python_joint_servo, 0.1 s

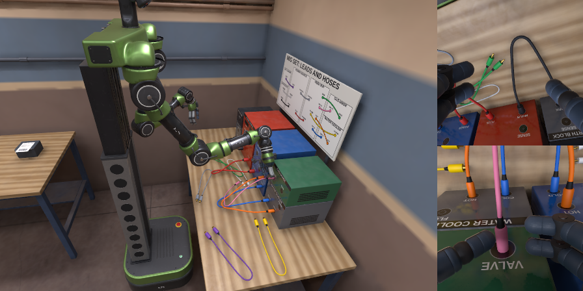R joints -9 25 79 -41 -100 -89, 642 -204 241, 13 0 -99, -4 100 0, 26, tips 0 -22 130, 12 21 131, -12 21 131. L joints 36 -22 138 -10 -76 -148, 331 393 275, 19 -9 -98, 42 91 0, 70, tips 0 44 144, 12 -43 145, -12 -43 145. Torso joints 778. Base. Camera 164 -1067 1061, 19 80 -56, 98 -20 4
right.servo_j([-0.163, 0.439, 1.379, -0.723, -1.738, -1.551])
right.gripper.move(0.026)
right.move_thumb(0.000, -0.022, 0.130)
right.move_index(0.012, 0.021, 0.131)
right.move_middle(-0.012, 0.021, 0.131)
left.servo_j([0.626, -0.386, 2.410, -0.179, -1.320, -2.576])
left.gripper.move(0.070)
left.move_thumb(0.000, 0.044, 0.144)
left.move_index(0.012, -0.043, 0.145)
left.move_middle(-0.012, -0.043, 0.145)
torso.move(0.778)
base.move(0.000, 0.000, 0.000)

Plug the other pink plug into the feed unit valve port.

right.servo_j([-0.252, 0.382, 1.490, -0.731, -1.768, -1.588])
right.gripper.move(0.029)
right.move_thumb(0.000, -0.024, 0.130)
right.move_index(0.012, 0.022, 0.131)
right.move_middle(-0.012, 0.023, 0.131)
left.gripper.move(0.071)
